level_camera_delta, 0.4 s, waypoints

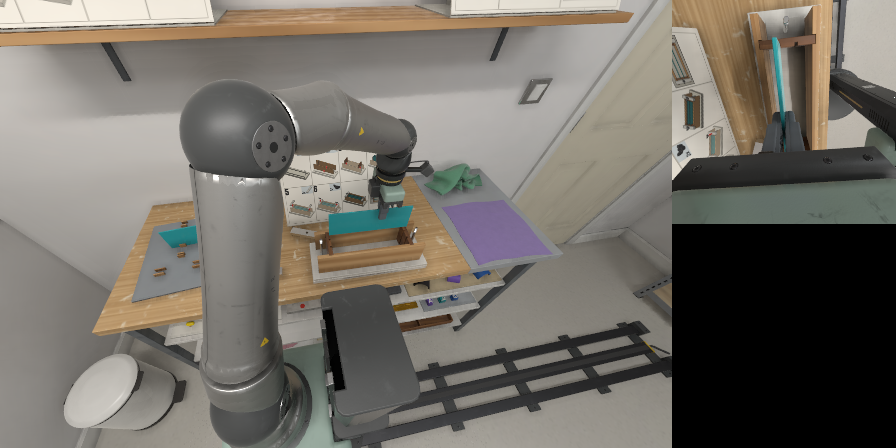R 127 476 467, 0 100 0, 15 0 -99, 4. Base. Head -100 48. Camera 1526, 0 74 67, 100 0 0

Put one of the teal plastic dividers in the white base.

R500514500500500500497 B500500500
